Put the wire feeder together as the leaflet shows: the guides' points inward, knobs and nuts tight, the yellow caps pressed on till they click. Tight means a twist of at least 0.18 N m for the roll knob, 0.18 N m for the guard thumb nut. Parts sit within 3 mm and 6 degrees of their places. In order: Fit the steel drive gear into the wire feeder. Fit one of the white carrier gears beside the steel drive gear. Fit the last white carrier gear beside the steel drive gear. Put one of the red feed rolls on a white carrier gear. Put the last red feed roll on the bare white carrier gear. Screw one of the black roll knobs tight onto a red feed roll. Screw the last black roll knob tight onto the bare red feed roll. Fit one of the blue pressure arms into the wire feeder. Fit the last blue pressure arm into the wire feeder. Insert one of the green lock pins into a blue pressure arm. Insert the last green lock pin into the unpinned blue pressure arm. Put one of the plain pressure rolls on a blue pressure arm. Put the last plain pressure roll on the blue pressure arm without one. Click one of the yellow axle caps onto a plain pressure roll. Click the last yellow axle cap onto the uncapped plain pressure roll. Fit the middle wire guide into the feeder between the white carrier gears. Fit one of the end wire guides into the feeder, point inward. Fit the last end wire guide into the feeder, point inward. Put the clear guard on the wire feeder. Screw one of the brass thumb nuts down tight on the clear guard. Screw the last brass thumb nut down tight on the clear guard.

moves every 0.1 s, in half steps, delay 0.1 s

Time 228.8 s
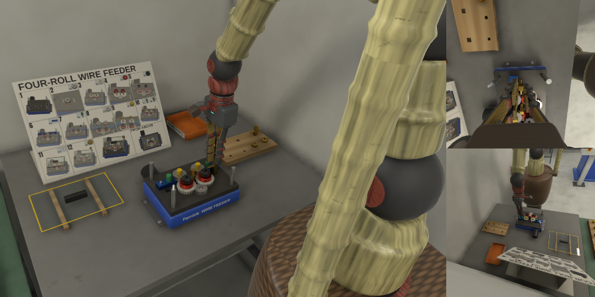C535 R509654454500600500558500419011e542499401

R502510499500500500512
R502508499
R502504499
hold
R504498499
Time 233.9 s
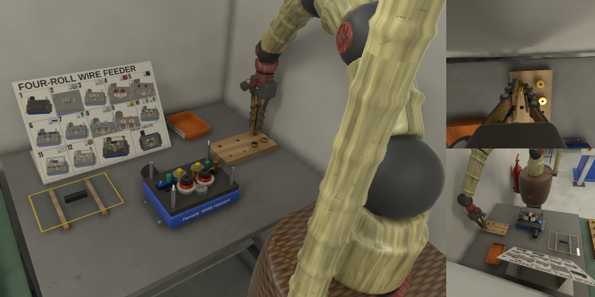C535 R545668529500600500558500419011e559535445

hold
R499482496
R499466496
R499454496
R498448494
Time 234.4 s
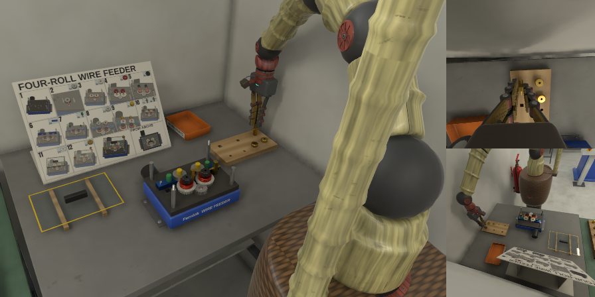C535 R545665529501600501558500419011e559533444

R492438486498496501500
R483428473500488500500
R463432446500468500500
R447442422500448500500
R441452416498432501500
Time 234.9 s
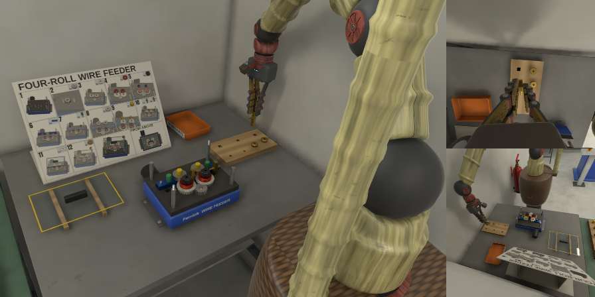C535 R540649521500600501571501430011e558520436

R441458418497424499500
R445462421497420499500
R445462423498420501500
R447460420498420501500
R446460418498420501500
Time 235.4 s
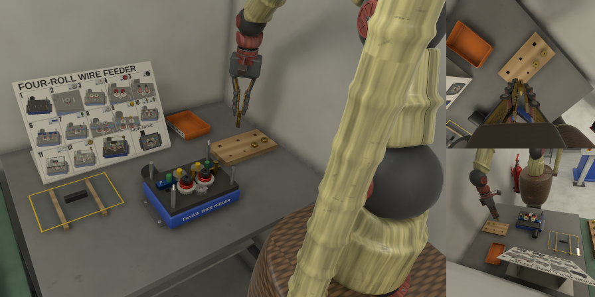C535 R524639500500600501600500493011e552506420

R444460419498420501500
R445464421498420501500
R445470421499420498500
R444476419499420498500
R443484417498420501500
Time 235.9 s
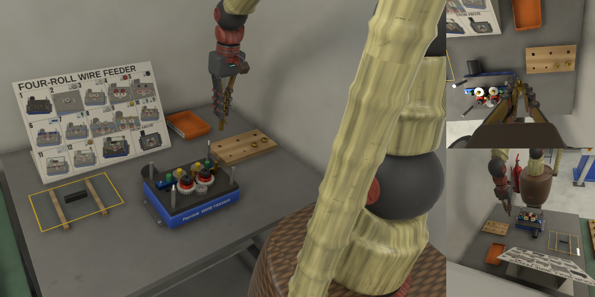C535 R509630478500600501578499563011e547495404

R443492417498420501500
R445500416498420501500
R445506416498420501500
R443512417498420501500
R444518419498420501500
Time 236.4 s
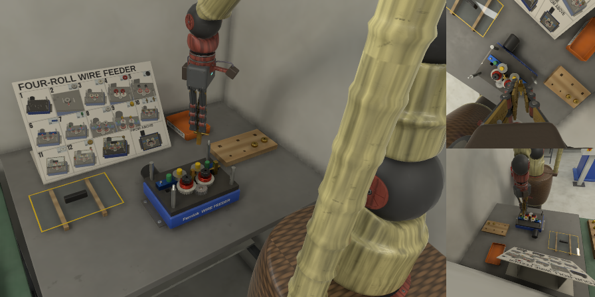C535 R493630456500600501514499599011e543491392

R446520418498420501500
R446524418499422503500
R451538425499436503500
R458556439499452503500
R476564462498472501500
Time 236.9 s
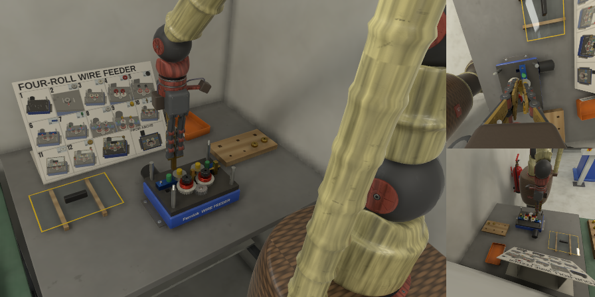C535 R479639434500600501450499586011e535492385

R492560486498488501500
R499542498
R504524499501500502500
R504506499
hold
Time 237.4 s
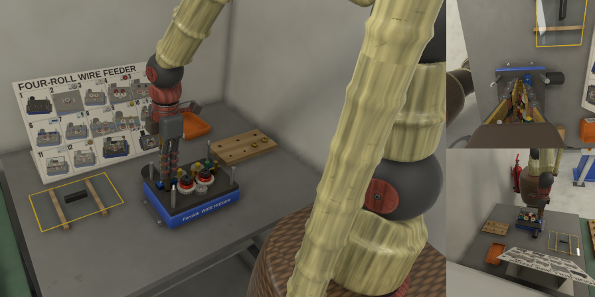C535 R476651431500600500442500581011e527499389

hold
hold
hold
R503498503
hold
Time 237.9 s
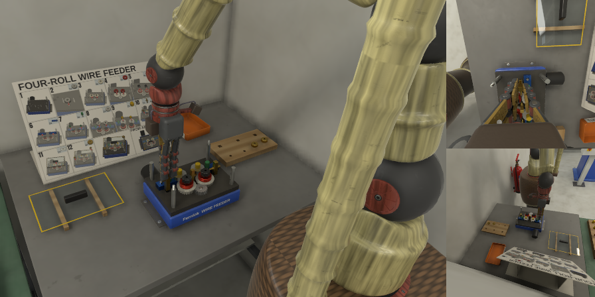C535 R476651431500600500442500581011e527499389

R504496500
hold
hold
R501500497
R501504497
R504506499
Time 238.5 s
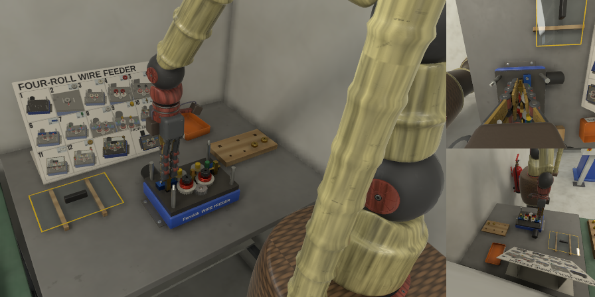C535 R476651432500600500442500581011e527499389

R504506499
R504504499
R502504499
hold
hold
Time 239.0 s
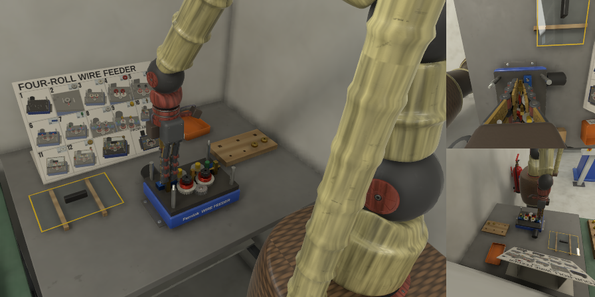C535 R476654431500600500442500581011e526501390

hold
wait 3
R503496497
hold
hold
R504500499
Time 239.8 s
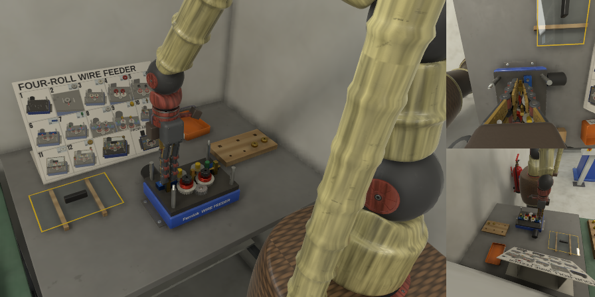C535 R476654431500600501442499581011e526501390

R504506499498500501512
R504508499
R504504499
hold
hold
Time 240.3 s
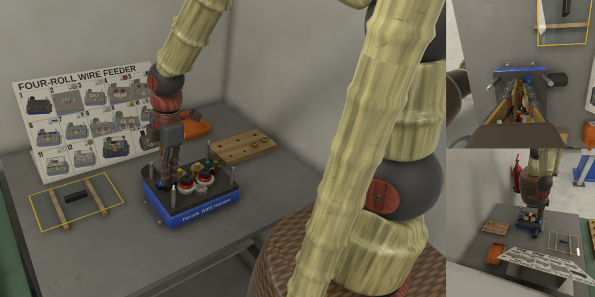C535 R477656431500600500442500581014e525502391

R502496499
hold
hold
hold
R504478499
R501460497500500500515
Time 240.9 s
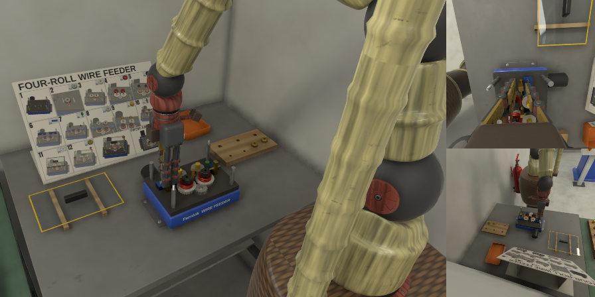C535 R476656431500600500442500581023e525502391

R487446499
R469448497
R435462498
R405486495500500500500
R387506493
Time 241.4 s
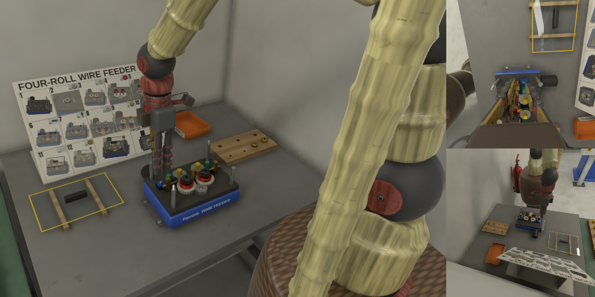C535 R469645431500600500442500581025e526498387

R383520493
R386532494
R390540494
R392544494
R395544495
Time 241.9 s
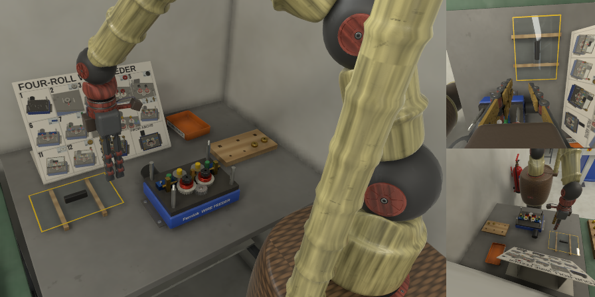C535 R437652429501600500442500581038e506512389

R407544494
R425540496
R455534496
R480524499
R498512501
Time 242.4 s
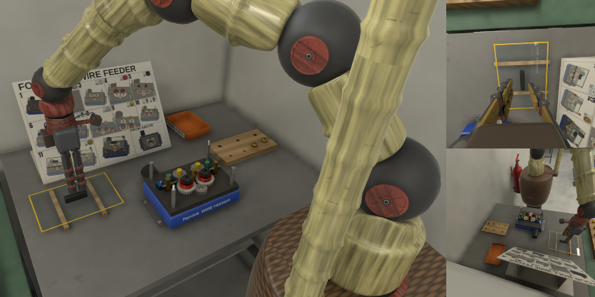C535 R415664428501600500442501581038e490529391

R503502501
hold
hold
R504510500
R505522502
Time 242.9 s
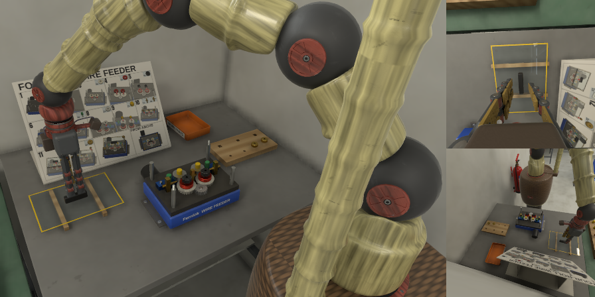C535 R414666428500600500442500581038e489531391

R504528500
R503524501501500502469
R504522499
R504516499500500500500
hold
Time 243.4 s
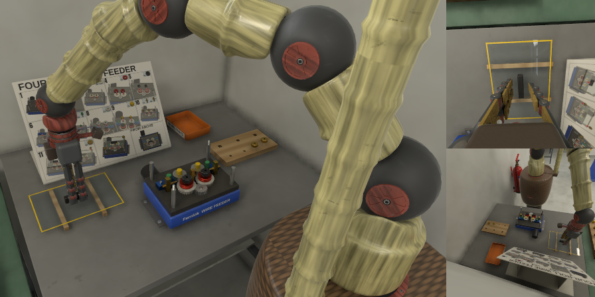C535 R414674428500600500442500581038e488535392

hold
R502496499
hold
hold
hold
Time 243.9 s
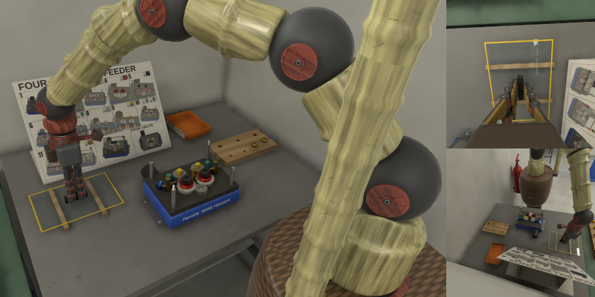C535 R414675428500600500442500581014e487536393

R504480499
R504458500
R512432502
R522414502
R541402505
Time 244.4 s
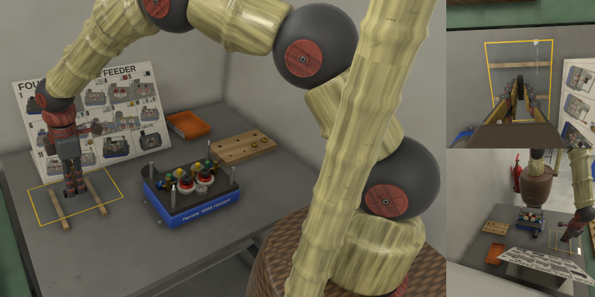C535 R415668429500600500442499581013e490531392

R558400509
R576410513
R588422515
R599444516
R608462517
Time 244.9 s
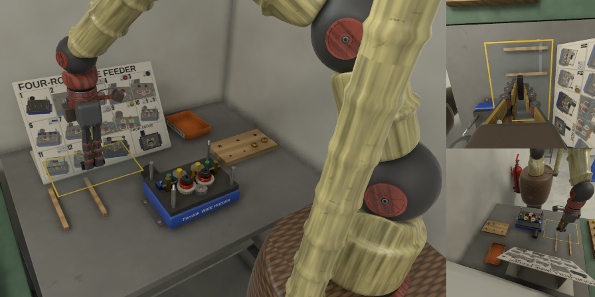C535 R431644432499600501442499581013e506510389

R615476519
R616482520
R616486520
R618488520
R618488520
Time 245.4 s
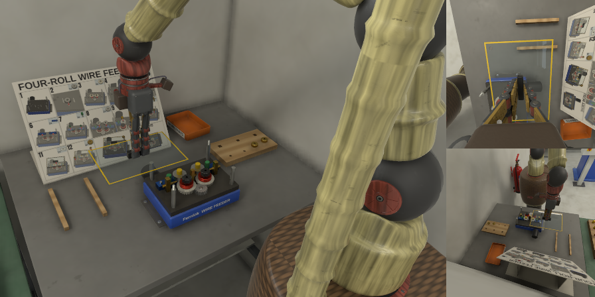C535 R460638437499600500442499581013e524498388

R615490519
R604494519
R588498516
R560512510
R535522506
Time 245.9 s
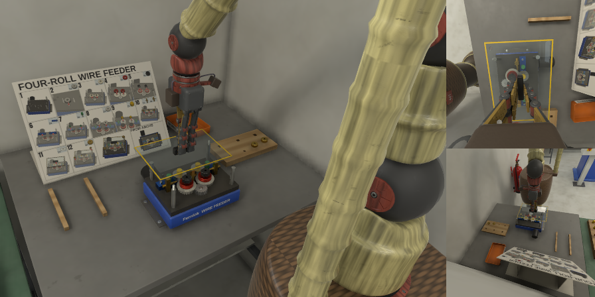C535 R488637442499600500442499581013e539492388

R516524502
R507518501
hold
R506498498
hold
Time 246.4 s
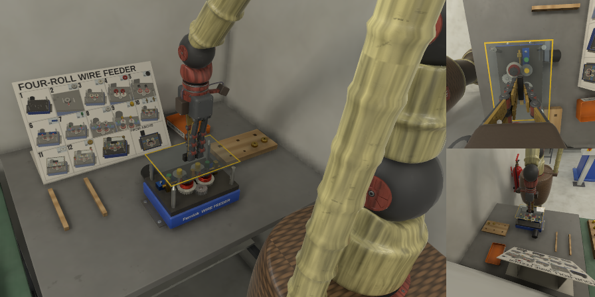C535 R492642443500600500442500581013e539494390

hold
R502500499
R502502499
R502504499
R503504501
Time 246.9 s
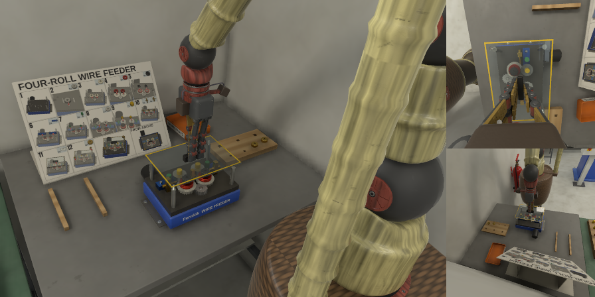C535 R493643443500600500442500581013e539494390

R502504499
R502504499
hold
hold
hold
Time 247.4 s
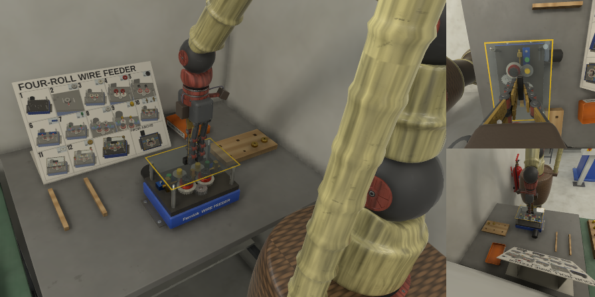C535 R493645443500600500442500581013e538495391

R504504499
R504512499500500500511
R502512499
R502504499
hold
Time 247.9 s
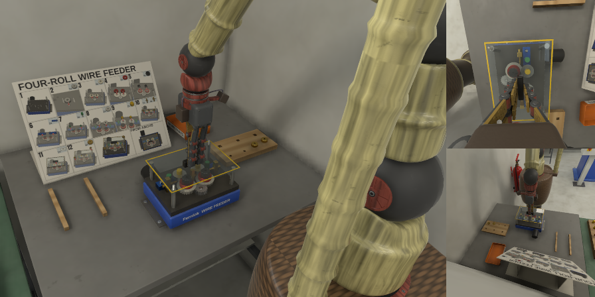C535 R493647443500600500442500581013e537496392

hold
hold
hold
hold
hold
R502480499
